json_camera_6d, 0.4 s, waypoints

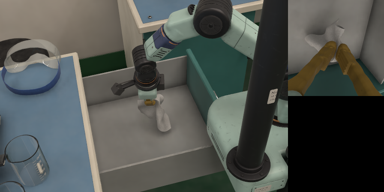R 17 9 1068, 8 43 90, -1 -90 43, 2. Camera 889, -7 -70 -71
{"arm": {"position": [0.017, 0.009, 1.068], "rotation": [-0.997, 0.040, 0.064, -0.009, -0.903, 0.429], "gripper": 0.002}}

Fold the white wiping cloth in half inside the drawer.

{"arm": {"position": [0.018, 0.004, 1.075], "rotation": [-0.997, 0.040, 0.065, -0.019, -0.952, 0.305], "gripper": 0.005}}
